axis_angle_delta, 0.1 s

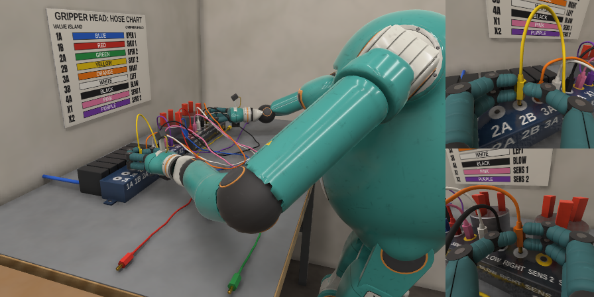R 595 -306 82, 93 37 -4, 38 -93 6, 7, tips 0 -12 130, 12 12 131, -12 12 131. L 594 140 83, 91 -41 -2, -41 -91 -1, 7, tips 0 13 130, 12 -11 131, -12 -12 131. Base. Camera 68 878 391, 34 -88 -32, -93 -36 -1

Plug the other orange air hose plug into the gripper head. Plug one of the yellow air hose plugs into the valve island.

right position: 0.1 0.0 -0.5; rotation: -0.30 0.72 -0.63 0.1; gripper: 0.0; thumb: 0.0 1.7 -1.2; index: 0.0 -1.5 -0.8; middle: 0.0 -1.4 -0.8
left position: 0.0 -0.1 -0.5; gripper: 0.0; thumb: 0.0 -1.7 -1.2; index: 0.0 1.5 -0.9; middle: 0.0 1.4 -0.8
base: 0.0 0.0 0.0
